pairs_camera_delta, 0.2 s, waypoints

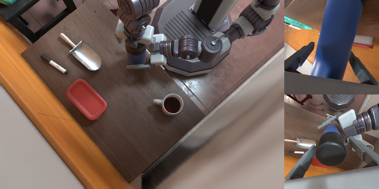R -22 -179 993, 0 15 99, 97 25 -4, 104. L -45 -163 1101, -94 3 35, -2 99 -14, 104. Camera 1178, 0 -15 -99

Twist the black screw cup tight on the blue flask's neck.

R: position x=+0 y=-2 z=-19 rotation rx=+0.0 ry=-0.1 rz=+0.0 | L: position x=+17 y=+0 z=-3 rotation rx=-0.2 ry=+0.0 rz=+0.0
